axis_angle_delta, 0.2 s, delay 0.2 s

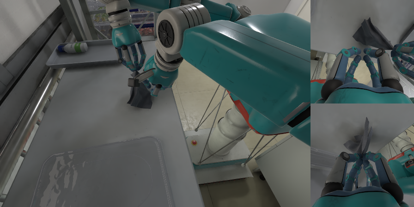R 545 13 1043, -17 27 -95, -96 18 23, 3, tips 0 -9 121, 8 0 120, 0 7 120, -4 0 119. L 495 90 1026, 21 -35 -91, 95 -15 28, 13, tips 0 14 124, 13 0 123, 0 -13 123, -13 0 123. Camera 523 410 1328, -6 -64 -77, -99 12 -2

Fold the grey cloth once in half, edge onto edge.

right position: -0.5 -1.0 2.5; rotation: -0.05 -0.06 -1.00 1.9; gripper: 0.0; thumb: 0.0 1.0 -0.6; index: -1.6 0.0 -1.0; middle: 0.0 -1.5 -0.9; ring: 1.2 0.0 -0.7
left position: 0.0 0.0 0.0; gripper: 6.0; thumb: 0.0 2.3 0.0; index: 2.4 0.0 0.0; middle: 0.0 -2.4 0.0; ring: -2.4 0.0 0.0
